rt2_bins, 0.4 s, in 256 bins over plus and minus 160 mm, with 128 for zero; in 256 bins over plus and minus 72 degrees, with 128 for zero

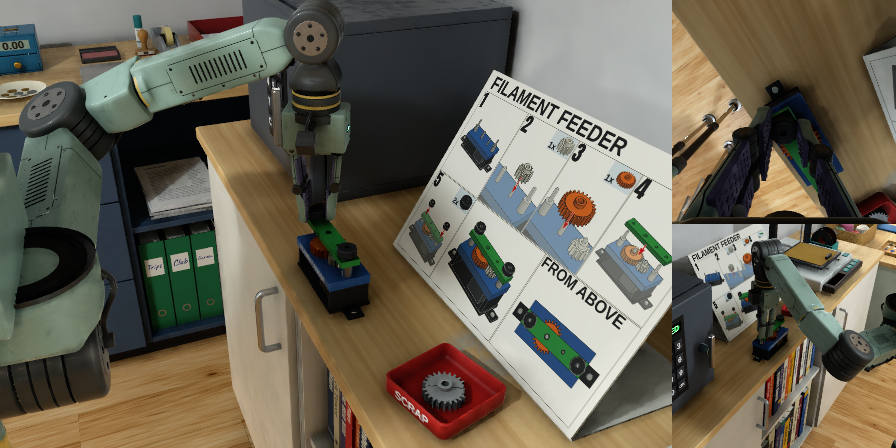R 578 226 961, 0 0 -100, 88 -47 0, 23. Base. Camera 340 -564 1405, 27 82 -50, 95 -32 0

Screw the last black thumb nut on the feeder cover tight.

0 128 128 128 128 128 83 255 128 128 128
